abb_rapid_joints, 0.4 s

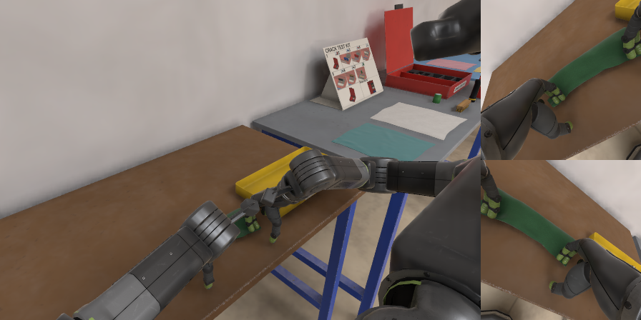R joints 70 20 -66 121 35 -106 79, 445 -6 821, -5 8 -100, 100 1 -5, 46, tips 15 16 125, 24 77 125, 6 78 125, -10 41 64, -22 39 60. L joints 94 59 -91 132 -128 76 -100, 445 183 821, -5 -8 -100, -100 -1 5, 47, tips 15 -16 124, 23 -77 126, 6 -79 125, -10 -40 66, -21 -39 59. Torso joints 181. Base. Camera 46 420 1353, 65 -58 -50, -67 -75 0
T_ROB_R: MoveAbsJ [69.7,19.9,-66.0,120.7,35.1,-106.2,78.7], vmax, fine, tool0;
T_ROB_R: g_MoveTo 46.3;
T_ROB_R: Set_thumb [15.1,16.2,124.5];
T_ROB_R: Set_index [23.5,77.3,125.0];
T_ROB_R: Set_middle [6.2,77.7,125.3];
T_ROB_R: Set_ring [-10.0,40.6,64.4];
T_ROB_R: Set_little [-21.6,39.2,59.5];
T_ROB_L: MoveAbsJ [94.4,59.2,-91.2,132.1,-128.1,75.5,-99.9], vmax, fine, tool0;
T_ROB_L: g_MoveTo 47.4;
T_ROB_L: Set_thumb [15.2,-15.6,124.4];
T_ROB_L: Set_index [23.5,-77.3,125.8];
T_ROB_L: Set_middle [6.2,-78.7,125.4];
T_ROB_L: Set_ring [-9.9,-40.0,66.0];
T_ROB_L: Set_little [-21.5,-38.7,59.2];
Set_torso [181.2];
Set_base [0.0,0.0,0.0];

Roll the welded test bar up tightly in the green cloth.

T_ROB_R: MoveAbsJ [76.5,20.7,-69.1,123.0,41.4,-106.5,84.7], vmax, fine, tool0;
T_ROB_R: g_MoveTo 46.1;
T_ROB_R: Set_thumb [15.0,16.0,124.3];
T_ROB_R: Set_index [24.3,77.4,125.0];
T_ROB_R: Set_middle [7.0,77.5,124.9];
T_ROB_R: Set_ring [-10.1,40.6,65.8];
T_ROB_R: Set_little [-21.3,39.3,59.3];
T_ROB_L: MoveAbsJ [97.0,60.6,-89.2,135.0,-124.3,77.3,-99.4], vmax, fine, tool0;
T_ROB_L: g_MoveTo 45.8;
T_ROB_L: Set_thumb [15.2,-16.6,124.4];
T_ROB_L: Set_index [23.4,-77.2,125.8];
T_ROB_L: Set_middle [6.2,-77.3,125.1];
T_ROB_L: Set_ring [-9.9,-40.0,66.2];
T_ROB_L: Set_little [-21.0,-38.8,59.1];
Set_base [0.1,0.2,0.0];
